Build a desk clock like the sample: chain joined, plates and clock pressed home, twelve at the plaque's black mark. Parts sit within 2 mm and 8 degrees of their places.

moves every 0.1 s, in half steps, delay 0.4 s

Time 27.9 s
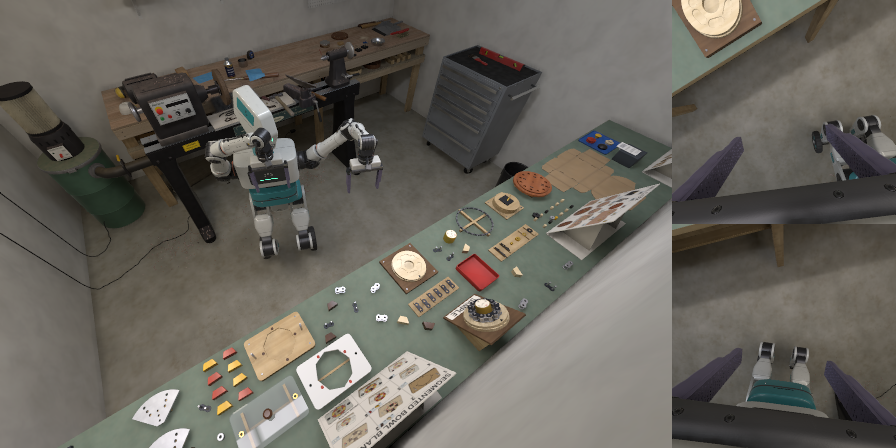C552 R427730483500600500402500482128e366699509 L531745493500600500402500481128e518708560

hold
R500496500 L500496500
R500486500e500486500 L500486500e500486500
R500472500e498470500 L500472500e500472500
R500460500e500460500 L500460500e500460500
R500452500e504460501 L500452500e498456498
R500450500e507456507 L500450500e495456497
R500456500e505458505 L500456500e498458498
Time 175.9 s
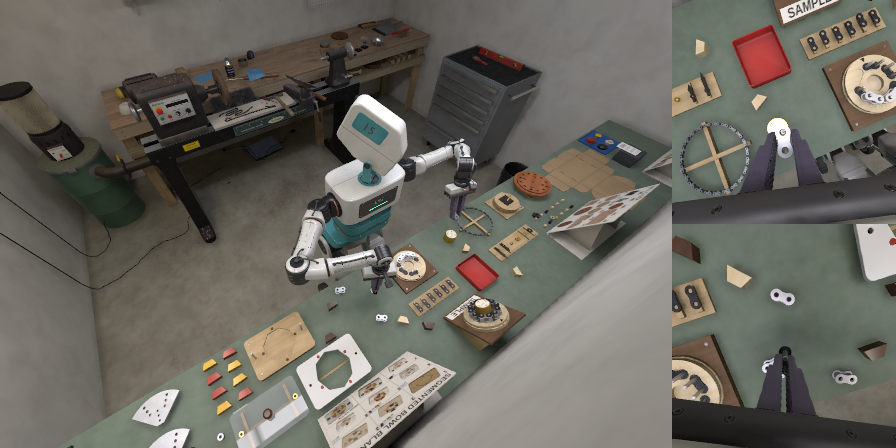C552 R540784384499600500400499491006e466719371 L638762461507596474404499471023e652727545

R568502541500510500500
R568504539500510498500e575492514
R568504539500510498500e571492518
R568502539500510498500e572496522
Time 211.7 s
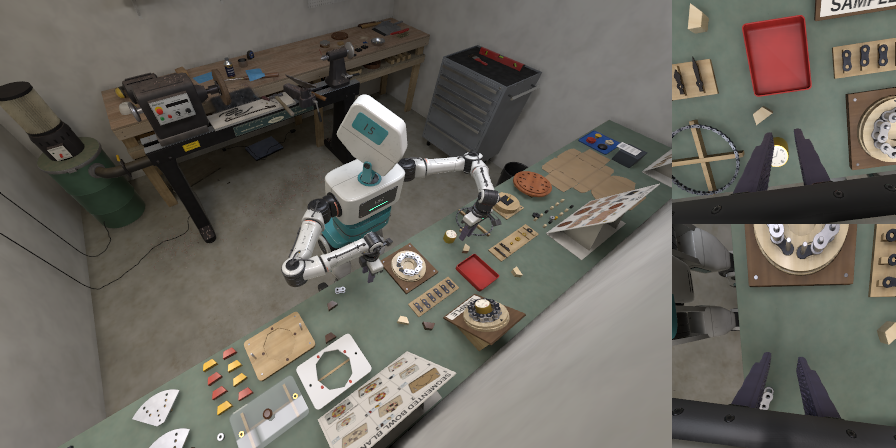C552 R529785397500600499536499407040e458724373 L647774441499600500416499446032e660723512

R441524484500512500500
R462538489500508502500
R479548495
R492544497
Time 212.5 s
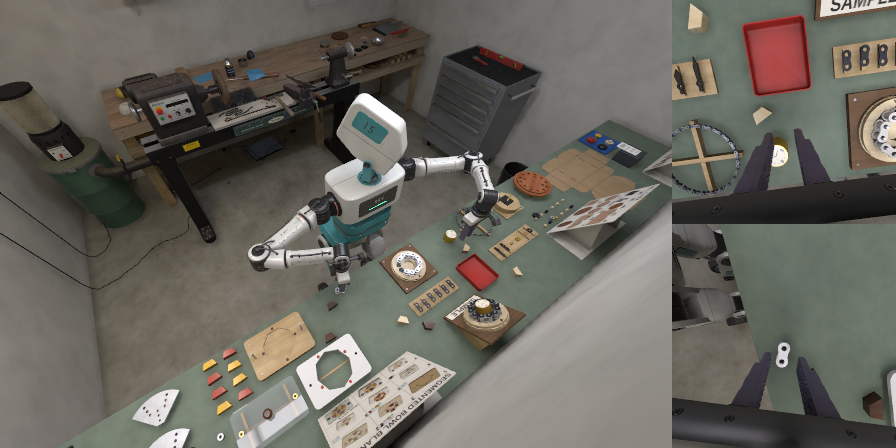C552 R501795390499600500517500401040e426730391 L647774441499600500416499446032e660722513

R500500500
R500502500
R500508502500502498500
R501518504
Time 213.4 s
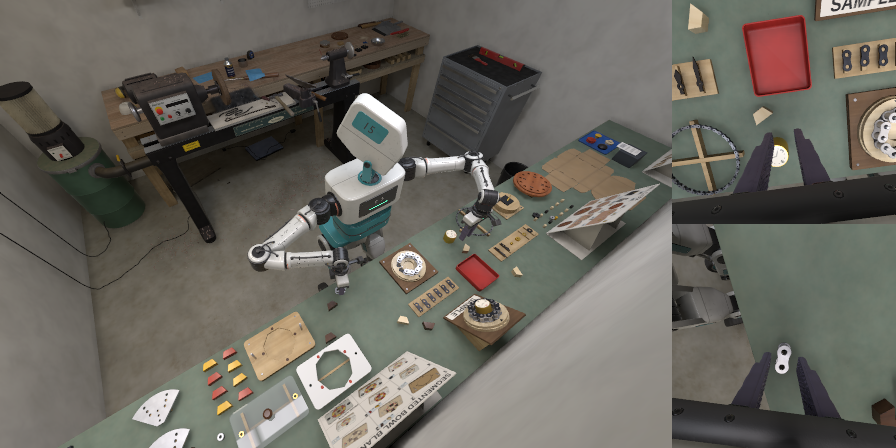C552 R501801391500600500516500401040e426731391 L647774441499600500416499446032e660722513

R498512500
R500506498
hold
R500500500
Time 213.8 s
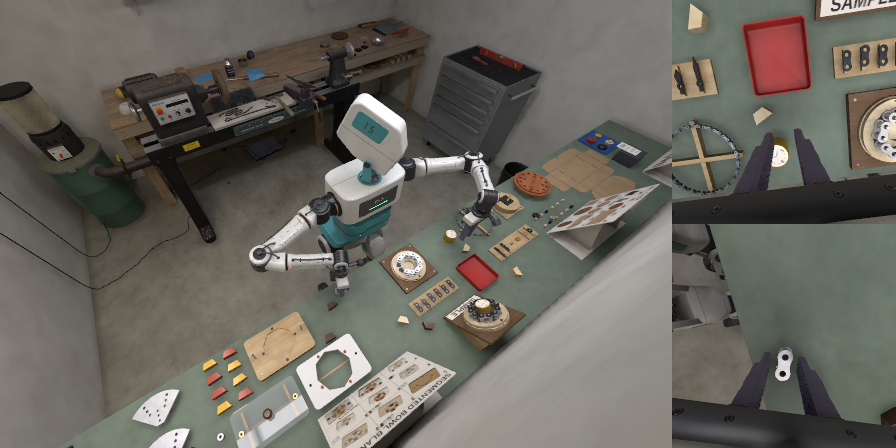C552 R501806391500600500516500401040e426732391 L647774441499600500416499446032e660722513

hold
R500500500500502500495
hold
hold
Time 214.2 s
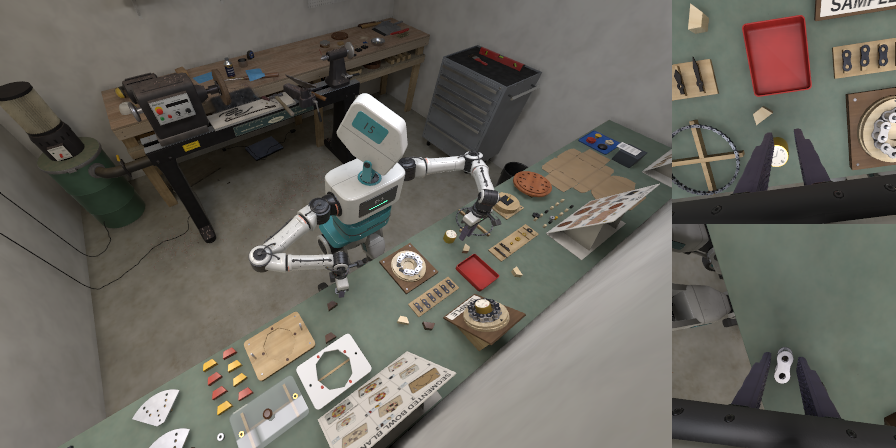C552 R501807391500600500516500401040e426732391 L647774441499600500416499446032e660722513

R500500500500498500495
hold
R500500500500500500495
hold
R500500500500500500495
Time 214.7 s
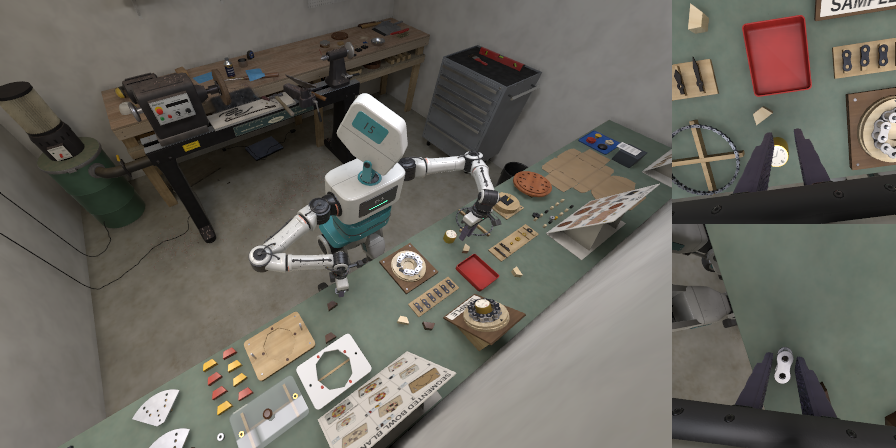C552 R501807391500600500515500401035e426732391 L647774441499600500416499446032e660722513

hold
R500500500500500500495
hold
hold
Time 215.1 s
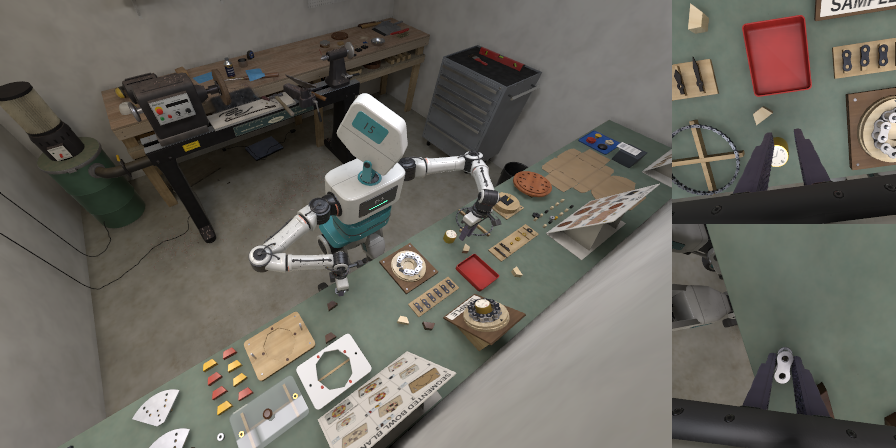C552 R501807391500600500516500401023e426732391 L647774441499600500416499446032e660722513

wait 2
R500482502
R500464502
R500448500
R502438500
R506434501500504500500
R513438504500508500500
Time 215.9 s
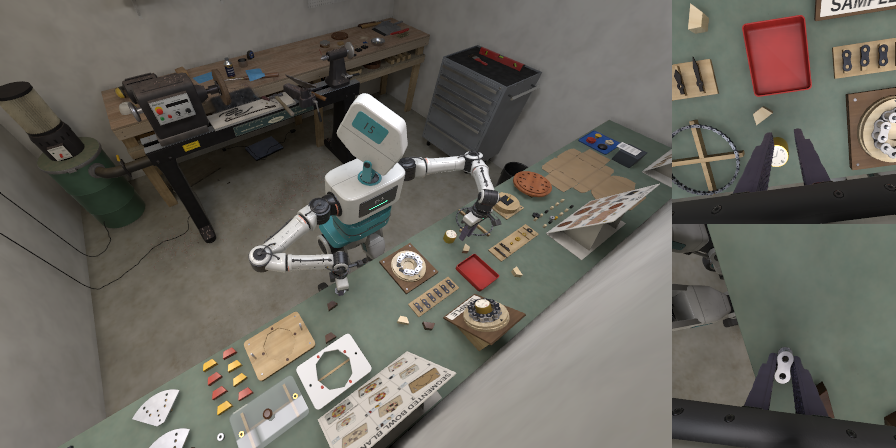C552 R501805391500600500516500401023e426732391 L647774441499600500416499446032e660722513

R525454508502514500500
R538470513502520500500e542480468
R549486517500526500500e555480460
R555492520500532500500
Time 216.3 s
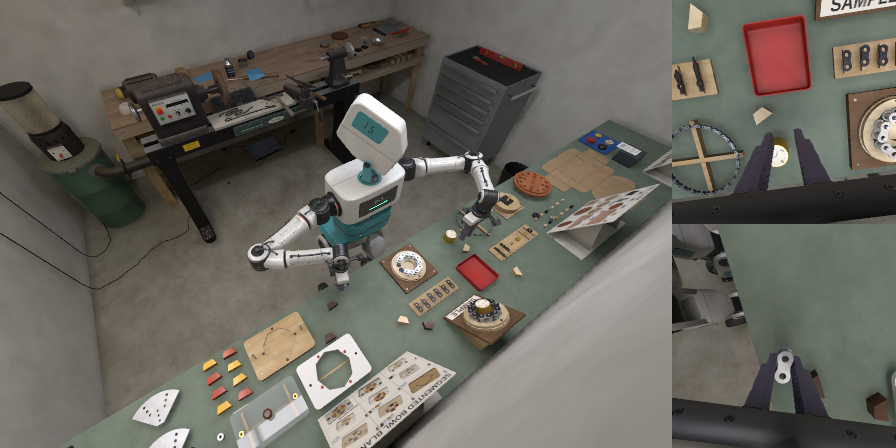C552 R502791391500600499514499401023e427729390 L647774441499600500416499446032e660722513

R560498522500534500500
R559500520500534500500
R557498520500532498500
R557496520502532498500
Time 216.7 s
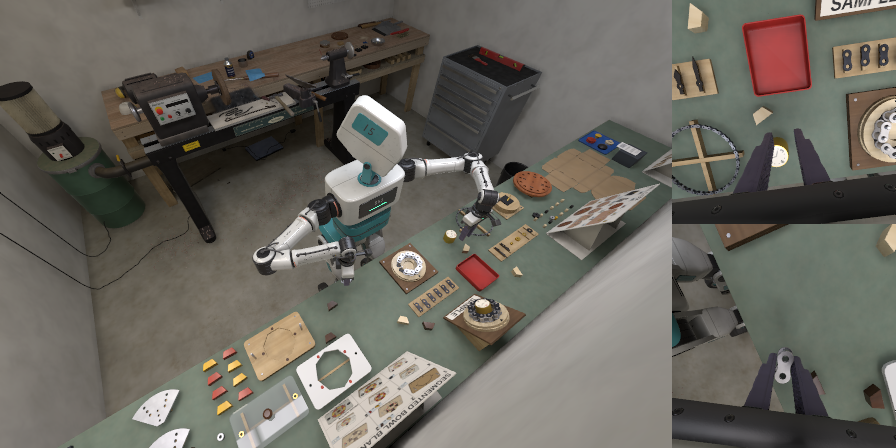C552 R511785394500600500497500400023e439725381 L647774441499600500416499446032e660723512

R559496520500534498500
R559496520500534500500
R560496522500534500500
R558496522500534498500
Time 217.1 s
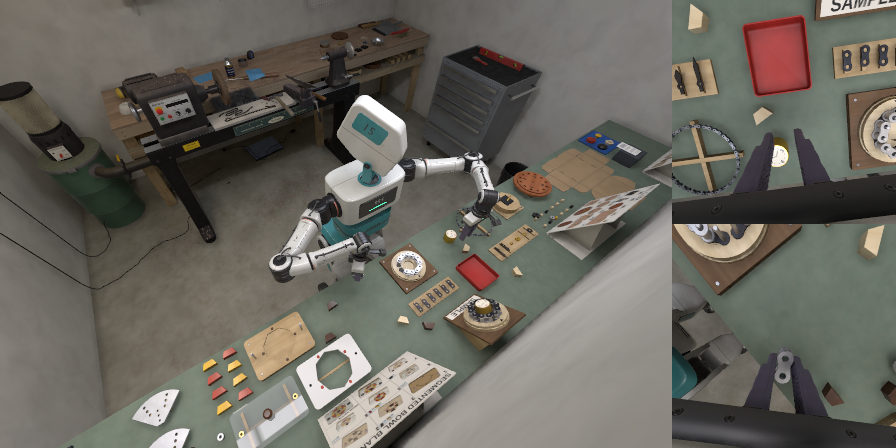C552 R523785399500600499472499404023e455722374 L647774441499600500416499446032e660723512

R558498522500532498500
R558498522500532498500
R558496522500534498500
R560496522500534500500e565484505
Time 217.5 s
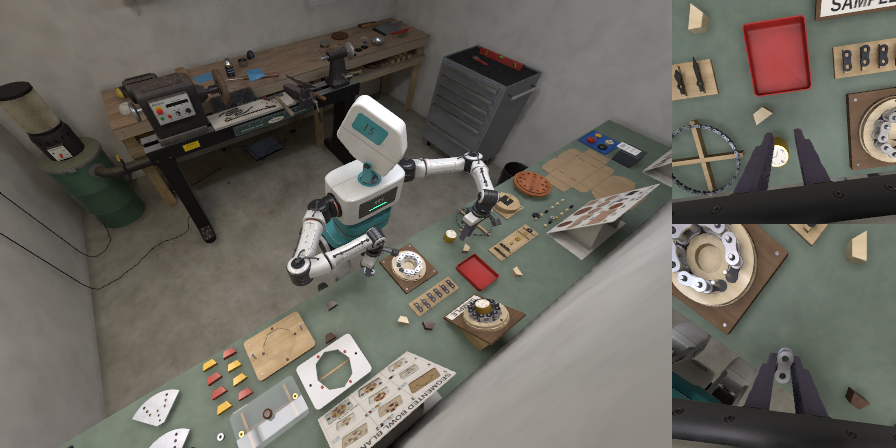C552 R535784403499600500451499413023e468720371 L647774441499600500416499446032e660723512

R559498520502532500500e564484509
R559498520500532498500
R557496520500532498500
R557498520500532498500
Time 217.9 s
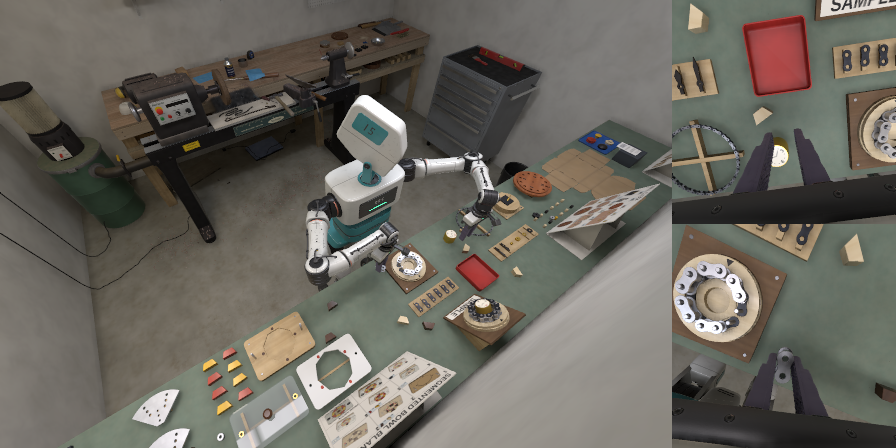C552 R550783408500600499428499431023e488717371 L647774441499600500416499446032e660723512

R553504519500530498500
R547512516500526500500
R534522511500518500500
R519532507500512498500
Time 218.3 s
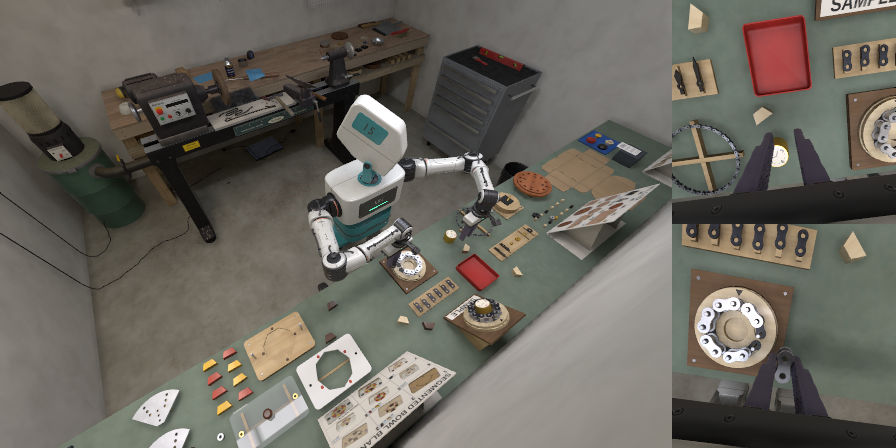C552 R561783412499600500415499448023e498715373 L647774441499600500416499446032e660723512

R509532505
R502524502
R502512502
hold
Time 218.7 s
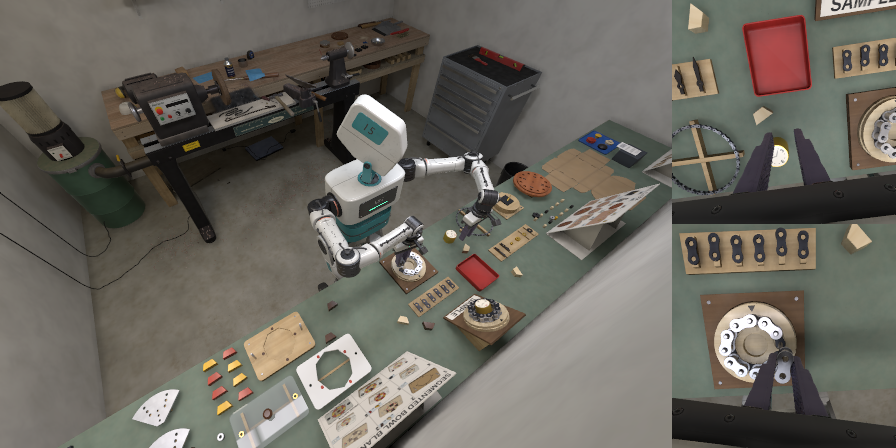C552 R572786416499600499406499466023e509717376 L647774441499600500416499446032e660723512

hold
hold
R498500498502502500500
R498502498502504500500
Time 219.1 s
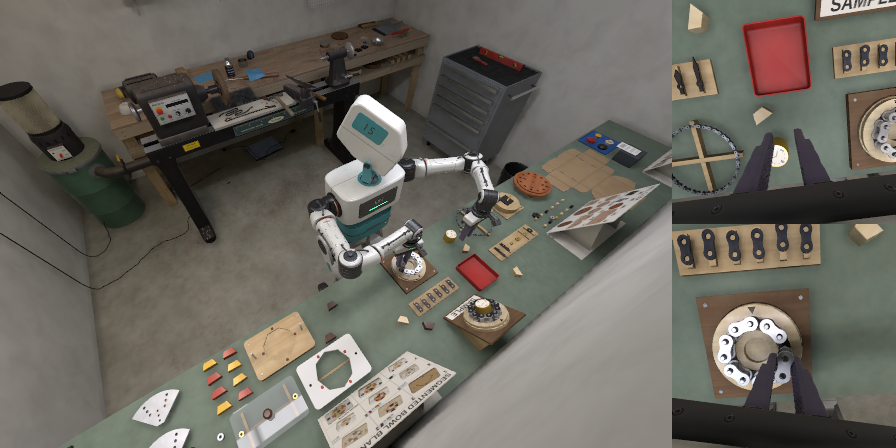C552 R572791416500600500405500468023e510719376 L647774441499600500416499446032e660723512

R500504498
R500504500500502500500
R500504500
R500506500
R500506500
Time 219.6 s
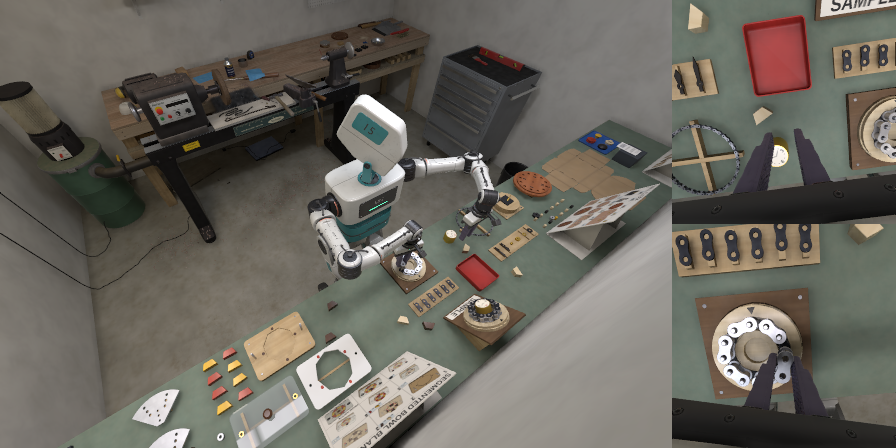C552 R572791416500600501405500470023e509719376 L647774441499600500416499446032e660723512

R500506500
R500506500
R500506500
hold
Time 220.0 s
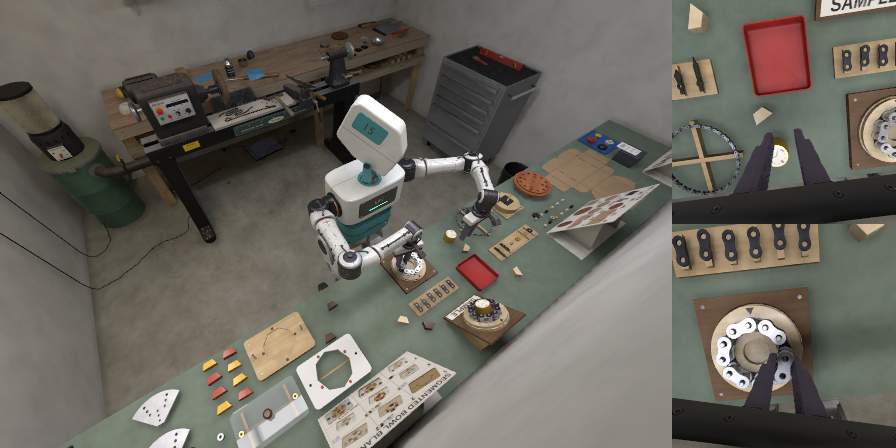C552 R572792416500600501405500470023e509720376 L647774441499600500416499446032e660723512

hold
hold
R500502500
R500506500
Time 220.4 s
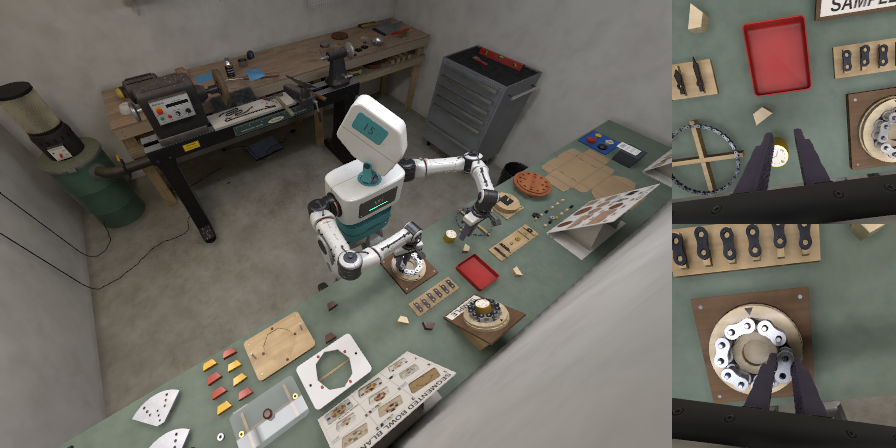C552 R572794416500600501405500470023e509720375 L647774441499600500416499446032e660723512

R500510500
R500512500
R500512500
R500512500
R500510500
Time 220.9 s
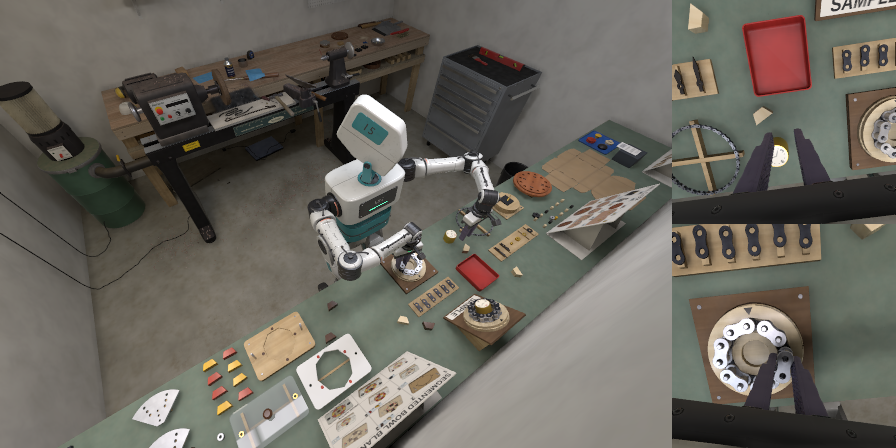C552 R572795416500600501405500470023e509721375 L647774441499600500416499446032e660723512

R500508500
R500506500
R500504500
R500502500
